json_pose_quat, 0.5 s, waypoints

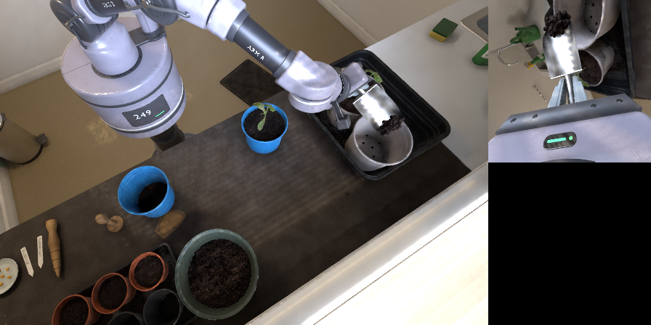R 536 518 1166, -9 79 -61, -19 -61 -77, 17. Camera 780 52 1712, -36 17 -92, 50 86 -4
{"arm": {"position": [0.536, 0.518, 1.166], "rotation": [0.436, -0.893, 0.067, 0.084], "gripper": 0.017}}

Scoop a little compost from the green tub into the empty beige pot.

{"arm": {"position": [0.553, 0.525, 1.182], "rotation": [0.499, -0.824, 0.189, 0.189], "gripper": 0.000}}
